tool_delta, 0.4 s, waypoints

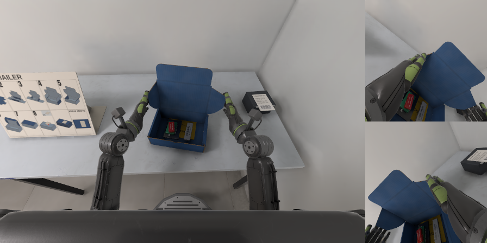R 110 432 364, -84 25 48, 52 11 85, 31, tips 55 104 74, 27 145 95, 4 154 102, -18 144 98, -40 123 85. L -83 430 368, 86 25 44, 47 -10 -88, 31, tips 55 -104 74, 28 -145 95, 4 -154 102, -18 -144 98, -40 -123 85. Base. Head 0 55. Camera 1419, 0 82 57, 100 0 0

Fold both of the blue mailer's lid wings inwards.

R500500503501500500498t500499500i501496506m500500500r500500500l500500500 L498499503498499500498t501500501i499504505m500500500r500500500l500500500 B500500500
